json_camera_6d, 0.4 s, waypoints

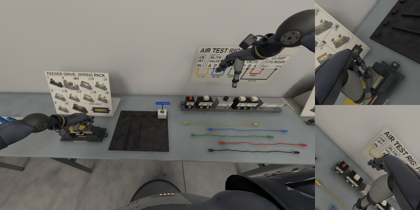R 301 -124 462, 0 67 75, -18 -73 65, 96, tips 15 -12 123, 21 106 124, 4 106 125, -13 107 122, -28 104 102. L -394 129 596, 0 67 74, -40 68 -61, 13, tips 17 -27 106, 17 -67 108, 6 -43 74, -10 -41 66, -22 -39 59. Base. Camera 620, 0 -66 -75
{"right": {"position": [0.301, -0.124, 0.462], "rotation": [-0.984, 0.133, -0.118, -0.177, -0.735, 0.655], "gripper": 0.096, "thumb": [0.015, -0.012, 0.123], "index": [0.021, 0.106, 0.124], "middle": [0.004, 0.106, 0.125], "ring": [-0.013, 0.107, 0.122], "little": [-0.028, 0.104, 0.102]}, "left": {"position": [-0.394, 0.129, 0.596], "rotation": [0.918, 0.295, -0.266, -0.397, 0.684, -0.612], "gripper": 0.013, "thumb": [0.017, -0.027, 0.106], "index": [0.017, -0.067, 0.108], "middle": [0.006, -0.043, 0.074], "ring": [-0.010, -0.041, 0.066], "little": [-0.022, -0.039, 0.059]}, "base": [0.000, 0.000, 0.000]}

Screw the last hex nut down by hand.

{"right": {"position": [0.301, -0.124, 0.462], "rotation": [-0.984, 0.133, -0.118, -0.177, -0.735, 0.655], "gripper": 0.096, "thumb": [0.015, -0.012, 0.123], "index": [0.021, 0.106, 0.124], "middle": [0.004, 0.106, 0.125], "ring": [-0.013, 0.107, 0.122], "little": [-0.028, 0.104, 0.102]}, "left": {"position": [-0.394, 0.129, 0.596], "rotation": [0.992, -0.097, 0.083, 0.128, 0.742, -0.658], "gripper": 0.014, "thumb": [0.017, -0.027, 0.106], "index": [0.017, -0.067, 0.108], "middle": [0.006, -0.043, 0.073], "ring": [-0.010, -0.041, 0.066], "little": [-0.021, -0.039, 0.060]}, "base": [0.000, 0.000, -0.001]}
